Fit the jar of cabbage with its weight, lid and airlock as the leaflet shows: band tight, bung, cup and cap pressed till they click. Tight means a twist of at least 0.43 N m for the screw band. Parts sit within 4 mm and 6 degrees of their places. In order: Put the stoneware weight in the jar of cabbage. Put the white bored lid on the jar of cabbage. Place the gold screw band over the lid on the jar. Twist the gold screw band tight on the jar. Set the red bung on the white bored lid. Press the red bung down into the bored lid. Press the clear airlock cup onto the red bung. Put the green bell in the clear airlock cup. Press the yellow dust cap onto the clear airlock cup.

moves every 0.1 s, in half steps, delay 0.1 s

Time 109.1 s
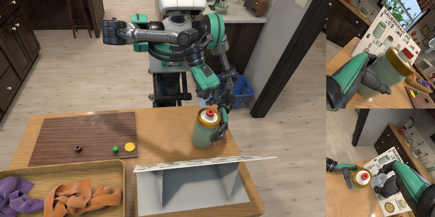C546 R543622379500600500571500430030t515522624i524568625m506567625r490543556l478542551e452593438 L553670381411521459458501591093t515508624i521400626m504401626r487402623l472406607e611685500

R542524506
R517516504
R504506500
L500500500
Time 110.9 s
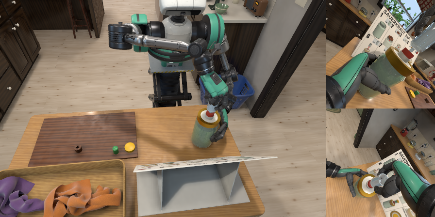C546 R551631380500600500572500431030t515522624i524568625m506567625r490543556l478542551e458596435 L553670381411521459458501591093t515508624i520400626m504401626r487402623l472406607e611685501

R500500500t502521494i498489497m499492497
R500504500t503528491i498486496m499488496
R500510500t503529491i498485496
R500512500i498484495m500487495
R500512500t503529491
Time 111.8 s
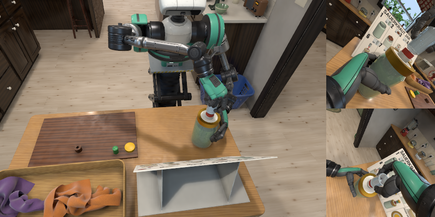C546 R551633380501600500572499431029t515523624i525568625m506567625r490543556l478542551e458597435 L553670381411521459458501591093t515508624i520400626m504401626r487402623l472406607e611685501

R500510500501500502500
R500506500t502519495i498490497m500491497e502492504
R500504500t500505499i500498499m500498499e502490504
R497502499t500499500i500501500m500501500e502498499
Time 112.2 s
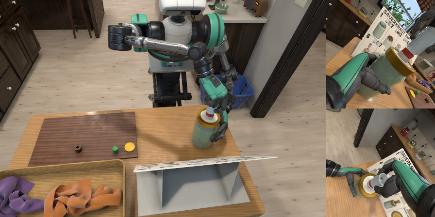C546 R551634380500600500572500431029t515523624i524568625m506567625r490543556l478542551e458596435 L553670381411521459458501591093t515508624i520400626m504401626r487402623l472406607e611685500

Rt500499500i500501500m500501500
R500502500t500498500i500501500m500502500
R500500500t500498500i500502500m500502500
Rt500494500i500507500m500508500r500499502l500499501
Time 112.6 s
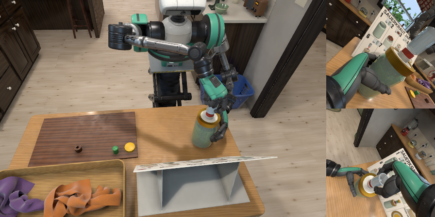C546 R551634380500600500572500431034t515521624i525570625m506569625r490543556l478542551e458596435 L553670381411521459458501591093t515508624i520400626m504401626r487402623l472406607e611685501

Ri499508500r500497503l501497503
Rt500497500i499505500r500498506l501498505
R500498500r500499504
R500482500t500501500r500500503l500500502
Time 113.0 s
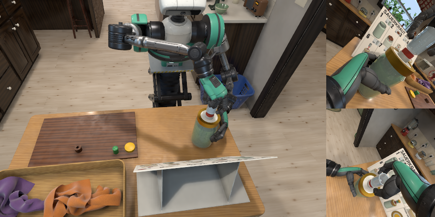C546 R551634380500600500572500431046t515516624i524577625m506577625r490540560l479539554e458596435 L553670381411521459458501591093t515508624i520400626m504401626r487402623l472406607e611685501

R498460501t500504500i500498500m500498500r500500505l500500504
R488438498500502500500t500506500i500495500m500495500
R473428494500504500500i500495500
R442442486500508500500t500504500i500495500m500495500
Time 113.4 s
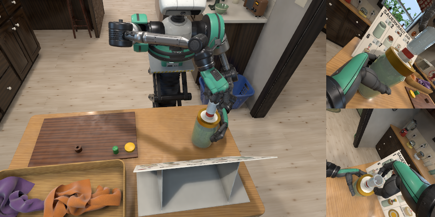C546 R549625380500600500572500430039t515520624i524574625m506574625r490540566l479539559e459594436 L553670381411521459458501591093t515508624i520400626m504401626r487402623l472406607e611685501

R412470481500512500500t500505499m500498499
R393494478500514500500t499500500m500499500 Lt500473503i501510502m499516499
R390504477500516500500t500504499i499497499m500498499e424504520
R393512478500518500500t501512497i499493498m500493498r500500497l500500498
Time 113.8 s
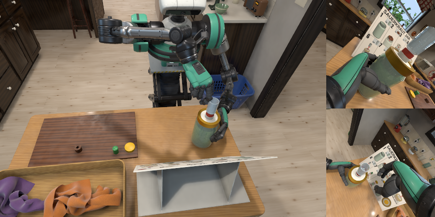C546 R531619376500600499565499424032t515524624i524571625m506571625r490540566l479539559e448592439 L553670381411521459458501591093t515508624i521400626m504401626r487402623l472406607e611685501

R395514478500520500500t500501500i500499500m501500500r500500499l500500501
R397520477501520502500t500496501i500502501m500502501r500500501
R397526479503520501500m500504502r500500502
R397532479503522501500r500500501
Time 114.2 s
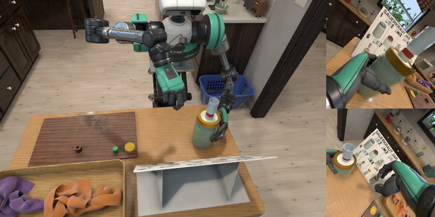C546 R509623371500600499554499416029t515525624i523569625m506570625r490540566l478539560e433595444 L553670381411521459458501591093t515508624i521400626m504401626r487402623l472406607e611685501

R399536478500522500500e448518526
R402540479500522500500
R403542481500522500500
R404548480501522502500
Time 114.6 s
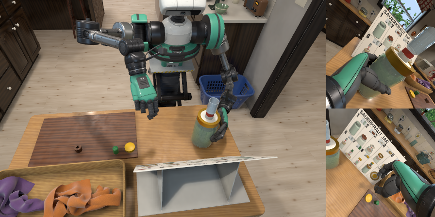C546 R487631367500600500540500408032t515523624i523570626m506571625r490540566l478539560e422599449 L553670381411521459458501591093t515508624i521400626m504401626r487402623l472406607e611685500

R406550479501522502500
R412558481500520500500
R416566481500518500500
R426576484500518500500
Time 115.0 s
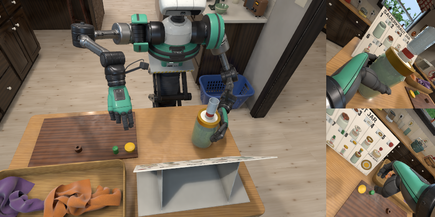C546 R468642363501600500525500403032t515523624i523570626m506570625r490540566l478539560e414606454 L553670381411521459458501591093t515508624i521400626m504401626r487402623l472406607e611685500

R435584486500518500500e479524518
R450592491499514503500e482524514
R466592493499510503500e490522507
R483580496500508500500
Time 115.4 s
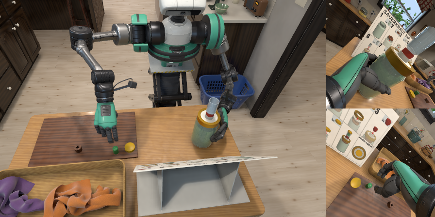C546 R456660361500600500514500401032t515523624i523570626m506570625r490540566l478539560e409612458 L553670381411521459458501591093t515508624i521400626m504401626r487402623l472406607e611685500

R493558499
R498530501
R500512500
hold
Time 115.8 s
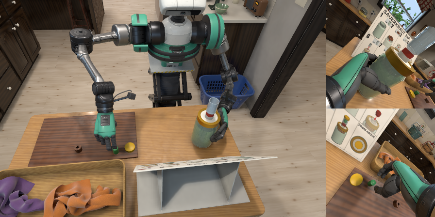C546 R454671360500600500512500401032t515523624i523570626m506570625r490540566l478539560e408615458 L553670381411521459458501591093t515508624i521400626m504401626r487402623l472406607e611685501

hold
R500510500
R501524497
R501536497
